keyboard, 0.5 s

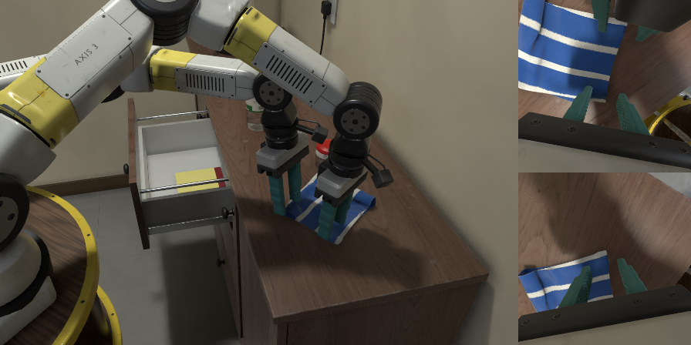R 144 621 662, -6 100 3, -63 -1 -78, 46. L 60 622 733, 11 99 -8, -63 1 -78, 44. Camera 884, 0 60 80, 100 0 0

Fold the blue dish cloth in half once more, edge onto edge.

R> d1 f18 w2 q1 L> f18 s1
